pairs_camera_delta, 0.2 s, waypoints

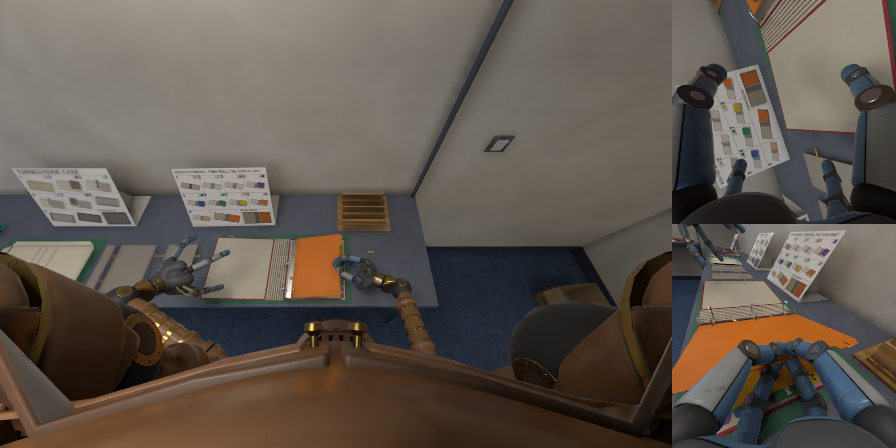R 5 174 989, -87 -28 40, 47 -26 84, 1, tips 0 -9 178, 10 0 178, 0 11 178, -10 1 179. L -507 152 886, 29 -22 93, 44 90 7, 195, tips 0 110 179, 110 0 179, 0 -109 179, -110 0 178. Base. Head 0 60. Camera 1011, 0 -50 -87

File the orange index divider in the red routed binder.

R: position x=+0 y=+0 z=+1 grip=-1 thumb thumb_x=+0 thumb_y=-1 thumb_z=+0 index index_x=+1 index_y=+0 index_z=+0 middle middle_x=+0 middle_y=+1 middle_z=+0 ring ring_x=-1 ring_y=+0 ring_z=+0 | L: position x=+15 y=+2 z=+8 rotation rx=-3.1 ry=+2.3 rz=-3.1 grip=-18 thumb thumb_x=+0 thumb_y=-12 thumb_z=+0 index index_x=-13 index_y=+0 index_z=+0 middle middle_x=+0 middle_y=+11 middle_z=+0 ring ring_x=+14 ring_y=+0 ring_z=+0 | base forward=+0 left=+0 turn_left=+0.0
